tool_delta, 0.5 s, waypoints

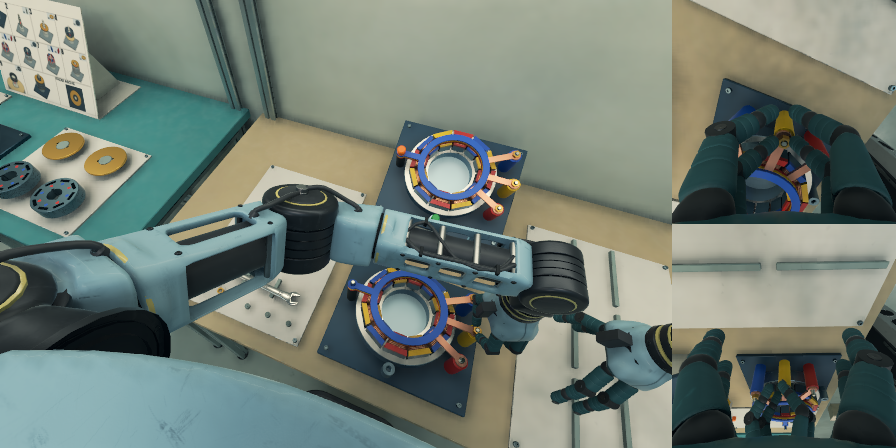R 378 544 98, -24 97 10, -38 0 -92, 112, tips 19 -66 132, 19 66 131, -19 66 131, -19 -66 131. L 269 561 151, 8 100 0, 0 0 -100, 8, tips 19 12 131, 19 -13 131, -19 -13 131, -19 13 131. Base. Camera 1531, 0 83 55, 100 0 0

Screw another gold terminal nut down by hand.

R500500500t500500500i500500500m500500500r500499500 L498508500495500553501t500500500i500500500m500504499r500495498 B500500500
